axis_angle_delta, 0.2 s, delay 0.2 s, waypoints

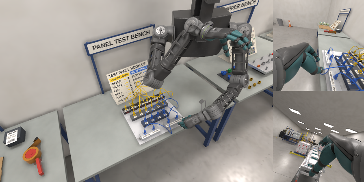R 439 58 738, 47 60 -65, 63 28 72, 96, tips 15 -12 123, 21 106 124, 4 106 125, -13 107 122. L 408 -116 191, -47 -46 -75, -70 71 0, 14, tips 15 -26 124, 15 -67 125, 6 -44 74, -10 -40 66. Base. Camera 1085 -291 1109, -73 -11 -68, -7 99 -9

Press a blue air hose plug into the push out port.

done
